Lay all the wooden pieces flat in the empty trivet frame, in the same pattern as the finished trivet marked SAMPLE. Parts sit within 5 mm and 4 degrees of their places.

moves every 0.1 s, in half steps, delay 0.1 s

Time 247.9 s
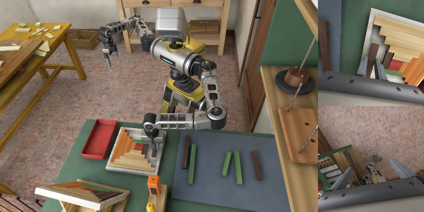C545 R407718578500600500527500596110e451678634 L475744416500600500402500518021e545683410

L477514507
L494514500
L501510499
hold
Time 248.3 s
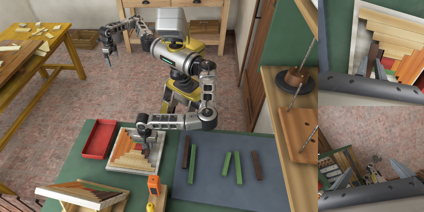C545 R407718578500600500527500596110e451678634 L470747417500600500402500519021e542685410

hold
hold
L502504496499500499500
L505510493499498499500
L504514496
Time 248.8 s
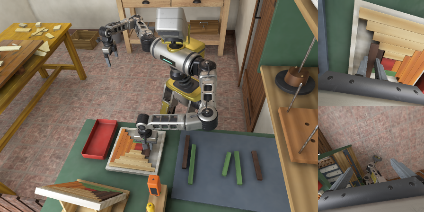C545 R407718578500600500527500596110e451678634 L471748416500600500402500519021e542685410

L503516497
L499512496
L496506493
L493502495
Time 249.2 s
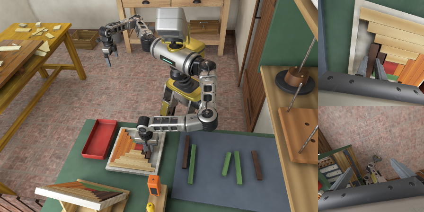C545 R407718578500600500527500596110e451678634 L471751415500600500402500518021e542686410

L490502498
hold
hold
hold
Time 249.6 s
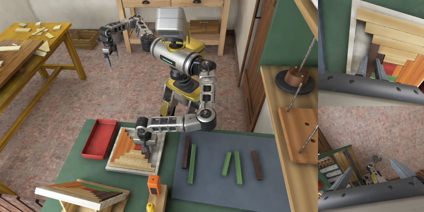C545 R407718579500600500527500596110e451678634 L470751415501600500402501518021e541686410

L500500497499500501514
L500500497499500501509
hold
hold
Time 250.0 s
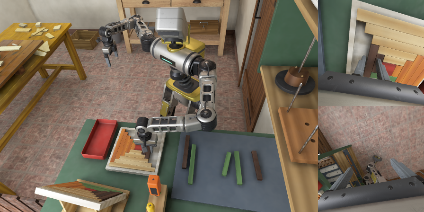C545 R407718578500600500527500596110e451678634 L470751415500600500402500518030e541686410

hold
hold
L500492500
L500484500
L500476500
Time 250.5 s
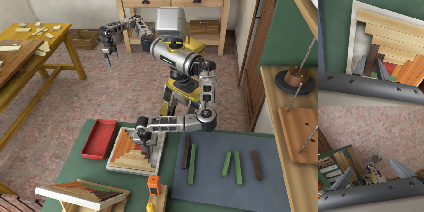C545 R407718578500600500527500596110e451678634 L470750415500600499402500518030e541686410

L504474499500500500506
L522482494500502500500
L545492487
L570496483500504500500
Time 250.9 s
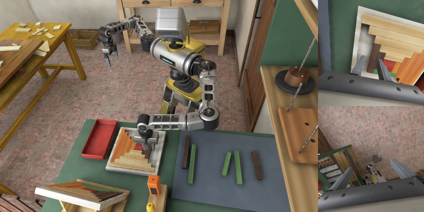C545 R407718578500600500527500596110e451678634 L475746413500600499402500519036e547684409

L590496484501506499500
L598496480501506499500
L595496477500506500500
L594500476500508500500
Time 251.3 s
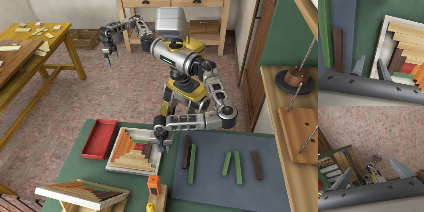C545 R407718578500600500527500596110e451678634 L495745409500600499403500523036e567683411

L595502475501508499500
L597502473501506499500
L598500475500504500500
L596500476500506500500
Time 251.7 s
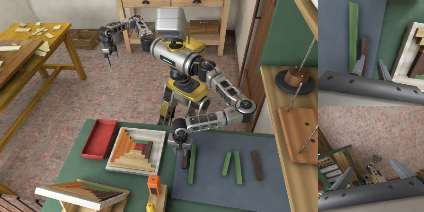C545 R407718578500600500527500596110e451678634 L517745403500600500404500528036e587681418

L595500475500506500500
L595502475501506499500
L595502475500506497500
L592502474499506499500
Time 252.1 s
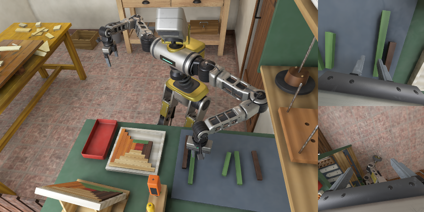C545 R407718578500600500527500596110e451678634 L538745398500600500406500533036e602679429

L592504474500506500500
L596508476500506500500
L594510476500506500500
L573514483e525498531
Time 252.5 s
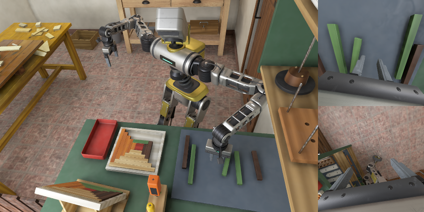C545 R407718578500600500527500596110e451678634 L559746392500600500407500537036e612676439

L550518490500504500500e514504519
L527524495
L510530499
L501526501
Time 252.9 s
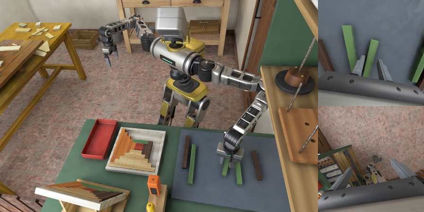C545 R407718578500600500527500596110e451677634 L566752391499600500408499539036e613677442

L500516500
L501506499
hold
L500500500
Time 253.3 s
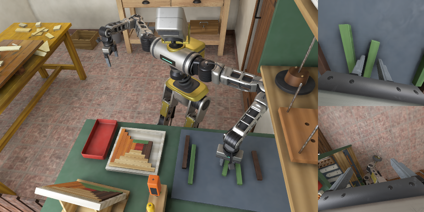C545 R407718578500600500527500596110e451677634 L567754391500600500408500539036e613677441

hold
L500500500500500500476
hold
hold
hold
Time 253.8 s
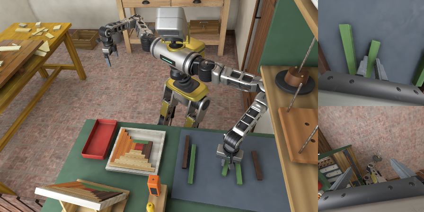C545 R407718578500600500527500596110e451677634 L567754391500600500408500539021e613677441

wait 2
L500494500
L500488500
L500476500
L496468501
L477470510501506499500
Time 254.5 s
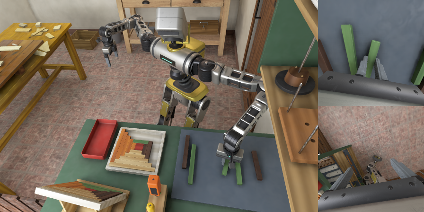C545 R407718578500600500527500596110e451677634 L567750391500600500408500539021e614676443

L452474518501516499500
L431476524500524500500
L417480530500528500500
L413488537500532500500
